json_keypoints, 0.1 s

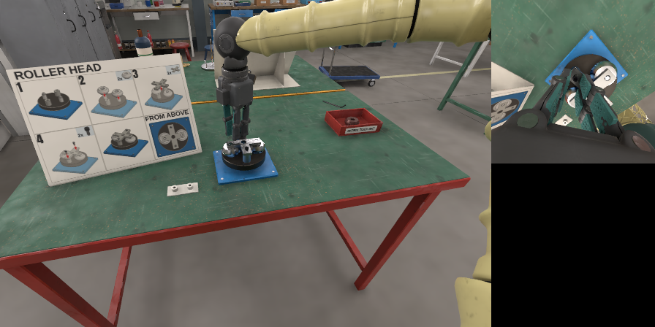R 697 -67 923, 0 0 -100, -86 -52 0, 19. Camera 135 -13 1265, 76 -11 -64, -14 -99 0
{"arm": {"points": [696.9, -66.8, 1043.0, 714.2, -57.0, 923.0, 680.5, -77.3, 922.9]}}

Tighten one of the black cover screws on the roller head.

{"arm": {"points": [693.3, -72.5, 1042.5, 703.6, -56.1, 922.5, 682.7, -89.4, 922.6]}}
